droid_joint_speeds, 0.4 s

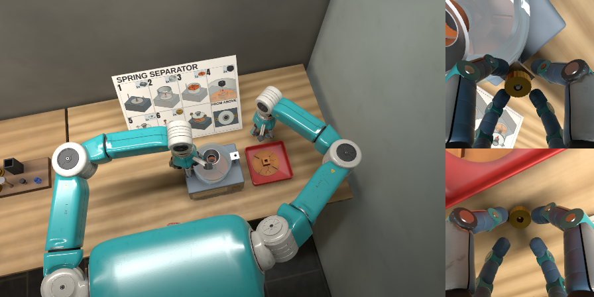R joints 62 71 -55 97 -93 90 -161, 482 -376 44, 0 1 -100, 95 33 0, 36, tips 0 -25 123, 24 0 123, 0 25 123, -24 0 123. L joints 105 15 -68 88 -80 94 -85, 359 -79 161, 0 0 -100, -100 0 0, 35, tips 0 24 123, 24 0 123, 0 -24 123, -24 0 123. Torso joints 353. Base. Camera -77 -110 1246, 39 -8 -92, -21 -98 -1

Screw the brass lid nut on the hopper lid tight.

[-0.01, 0.00, 0.00, 0.00, 0.00, -0.01, 0.00, 0.71, 0.000, 0.000, 0.000, 0.000, 0.000, 0.000, 0.000, 0.000, 0.000, 0.000, 0.000, 0.000, 0.10, 0.03, -0.13, -0.02, 0.12, -0.12, 1.84, 0.72, 0.000, 0.000, 0.000, 0.000, 0.000, 0.000, 0.000, 0.000, 0.000, 0.000, 0.000, 0.000, 0.003, 0.000, 0.000, 0.000]
